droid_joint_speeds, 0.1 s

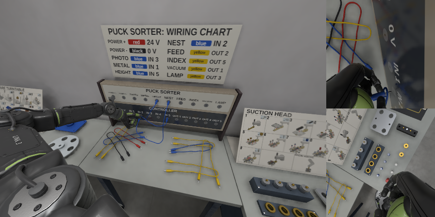R joints 121 89 -94 116 119 -90 106, 351 -296 330, -4 87 -49, 37 -44 -82, 14, tips 17 27 106, 17 67 108, 7 43 74, -10 40 66, -21 40 59. L joints 84 96 -103 98 107 -35 131, 464 497 131, 83 -50 -26, 10 -33 94, 1, tips 16 -34 106, 19 -55 109, 6 -46 62, -10 -44 55, -22 -42 50. Torso joints 468. Base. Head 36 35. Camera 93 53 604, 66 48 -57, 59 -81 0

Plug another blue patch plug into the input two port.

[0.00, 0.00, 0.00, 0.00, 0.00, 0.00, 0.00, 0.86, 0.000, 0.000, 0.000, 0.000, 0.000, 0.000, 0.000, 0.000, 0.000, 0.000, 0.000, 0.000, 0.000, 0.000, 0.000, 0.00, 0.00, 0.00, 0.00, 0.00, 0.00, 0.00, 1.00, 0.000, 0.000, 0.000, 0.000, 0.000, 0.000, 0.000, 0.000, 0.011, 0.000, 0.000, 0.000, -0.005, 0.000, 0.011, 0.000, 0.000, 0.000, 0.00, 0.00, 0.00]
